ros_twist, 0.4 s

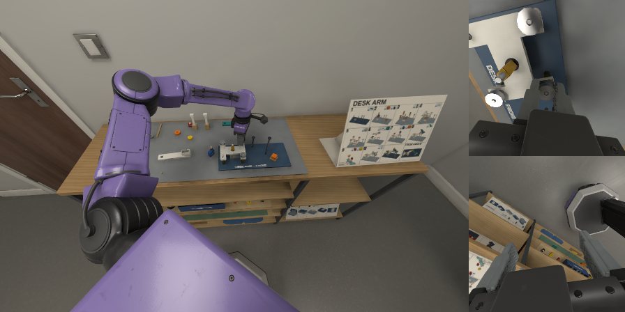R 391 -336 301, 0 0 -100, -99 10 0, 94. L 559 299 83, 0 0 -100, 96 28 0, 23. Base. Head 34 52. Camera 113 41 615, 52 35 -78, 56 -83 0

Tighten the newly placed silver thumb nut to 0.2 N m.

right_twist: {linear: {x: 0.000, y: 0.000, z: 0.000}, angular: {x: 0.00, y: 0.00, z: 0.00}}
right_gripper: {position: 0.094}
left_twist: {linear: {x: 0.001, y: -0.001, z: 0.001}, angular: {x: 0.00, y: 0.00, z: -1.93}}
left_gripper: {position: 0.000}
cmd_vel: {linear: {x: 0.000, y: 0.000}, angular: {z: 0.000}}
head: {pan: 0.00, tilt: 0.00}
